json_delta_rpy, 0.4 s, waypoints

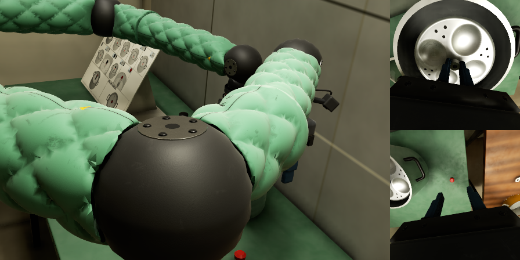R 713 -416 1031, 0 0 -100, 0 -100 0, 56. L 776 -177 943, 0 0 -100, -51 -86 0, 21. Base. Camera 190 -975 1485, 46 76 -46, 88 -48 7

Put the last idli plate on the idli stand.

{"right": {"position": {"x": 0.2, "y": -0.1, "z": -0.2}}, "left": {"position": {"x": 0.7, "y": -0.7, "z": -16.9}, "grip": 0.00}}
